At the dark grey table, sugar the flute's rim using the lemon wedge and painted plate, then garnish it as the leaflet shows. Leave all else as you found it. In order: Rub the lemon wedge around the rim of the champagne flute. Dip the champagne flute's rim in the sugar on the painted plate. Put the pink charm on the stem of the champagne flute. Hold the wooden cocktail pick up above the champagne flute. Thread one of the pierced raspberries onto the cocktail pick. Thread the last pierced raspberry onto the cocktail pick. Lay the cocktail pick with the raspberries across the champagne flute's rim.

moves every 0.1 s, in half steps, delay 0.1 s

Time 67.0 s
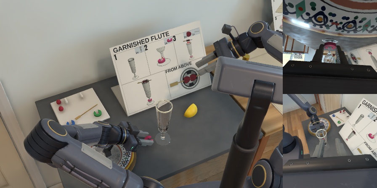C546 R541705478418557493492500600031e622661411 L499776455573560533458500591033e432684387

L511498505
L520498510
L528500511
L533500514
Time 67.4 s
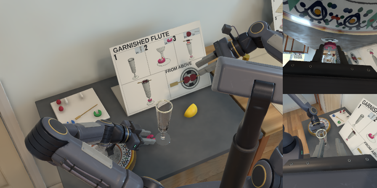C546 R541705478418557493492500600031e622661411 L502775457573560533458500591033e432684389

L535498515
L531498513
L527498509
L522498506
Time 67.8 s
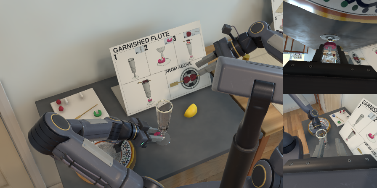C546 R541705478418557493492500600031e622661411 L509776460573560533458500591033e433686394

L519496507
L514498507
L513500504
L510500503
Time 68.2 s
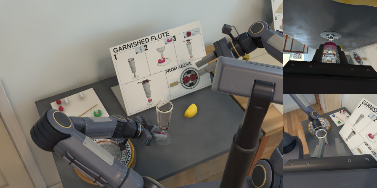C546 R541705478418557493492500600031e622661411 L513775462572560533458500591033e433687398

L508500502
hold
L503500499
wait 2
R489508495 L503498499500500500517
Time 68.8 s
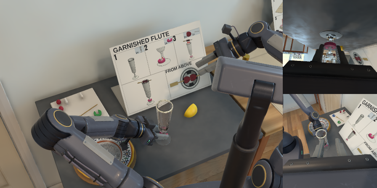C546 R541705478418557493492500600031e622661411 L514776463572560533458500591033e433688399

R474518494 L501498498
R450532493 L493498496
R432544493 L485496495
R421552493e487512549 L470494492499500502500
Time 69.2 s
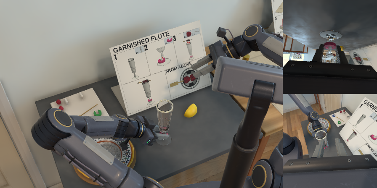C546 R536709477418557493492500600031e621661413 L514776462572560533458500591033e433687399

R422550491 L454492493496498505495
R444538492 L435490506490496511495
R463524493 L419492520485494517500
R486512497 L406494541479492525495
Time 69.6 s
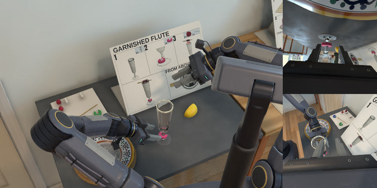C546 R520719476418557493491501600031e617664423 L504774462570564532457502590042e436682394

L393496559475490532500
L388494570473488536495
R501498498 L391494569473486536500
L388492570474484539495
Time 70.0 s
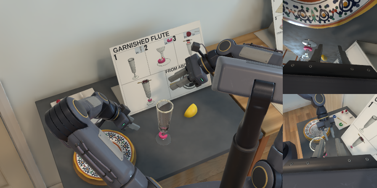C546 R518721476418557493492500600031e616664424 L482773474552582524450507586037e446675399

L385490571474484539500
L387488567476484540495
L391490563479484539500
L401490556481484535495
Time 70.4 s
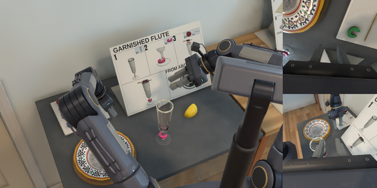C546 R518721476418557493492500600031e616664424 L458771488526596512438507579033e452678412

L418490549484488532500
L440492535489492523500
L462496524493494514500
L481500511498496508495
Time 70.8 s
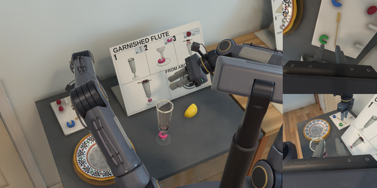C546 R518721476418557493492500600031e616664424 L440769499504600501431502572028e456685425

hold
hold
hold
hold
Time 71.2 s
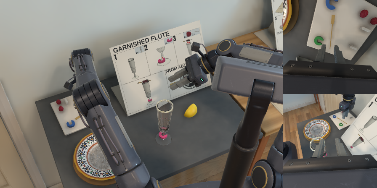C546 R518721476418557493492500600031e616664424 L437769500500600500429500571023e457687427

hold
L499504497500500500503
L497514496
L495528496
L494538495
L495542496500502500496
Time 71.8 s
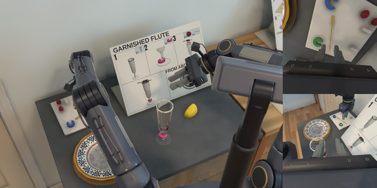C546 R518721476418557493492500600031e616664424 L437772500500600500429500571026e456688428

L497540496
L498530499500500500500
L498520499
L500512500
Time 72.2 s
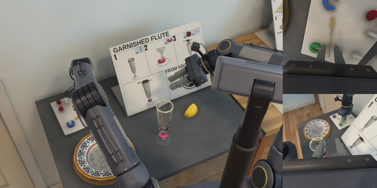C546 R518721476418557493492500600031e616664424 L436781500500600500430500571022e455691430

L500504500
hold
L503500499500500500497
hold
hold
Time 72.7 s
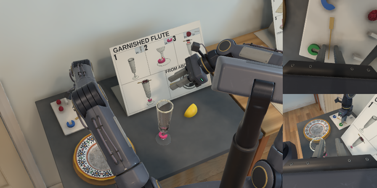C546 R518721476418557493492500600031e616664424 L435782500500600500429500571022e455692430

L503500499500500500497
L501500498500500500497
hold
L501500498500500500497
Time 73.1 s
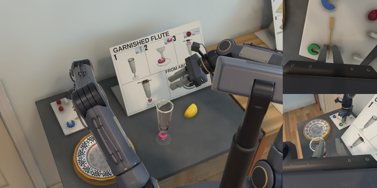C546 R518721476418557493492500600031e616664424 L435782500500600500429500571016e455692430

hold
L501500498500500500497
hold
L501500498500500500497
